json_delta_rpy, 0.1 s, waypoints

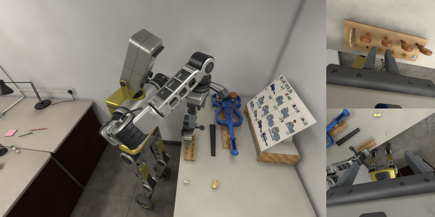R 397 -73 495, 0 0 -100, 0 -100 0, 110. L 299 100 47, 0 0 -100, 30 -95 0, 21. Base. Camera 524 -513 931, -40 63 -66, 88 47 -9

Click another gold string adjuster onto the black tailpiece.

{"right": {"position": {"x": -0.1, "y": 0.1, "z": 0.0}}, "left": {"position": {"x": 0.1, "y": 0.2, "z": -13.2}, "rotation": {"roll": -0.3, "pitch": -0.2, "yaw": 0.3}}}
